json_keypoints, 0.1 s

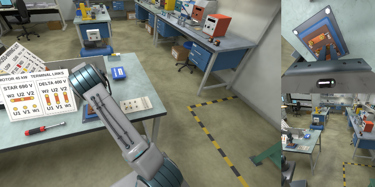R 680 55 74, 1 0 -100, 78 -63 1, 12. Base. Camera -5 108 722, 63 -38 -68, -51 -86 0
{"arm": {"points": [679.6, 55.2, 193.5, 667.9, 65.3, 73.4, 692.9, 45.1, 73.6]}, "base": [0.0, 0.0, 0.000]}

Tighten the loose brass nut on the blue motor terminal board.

{"arm": {"points": [679.8, 55.2, 192.4, 662.3, 70.1, 72.3, 699.0, 40.5, 72.6]}, "base": [0.1, 0.0, 0.000]}
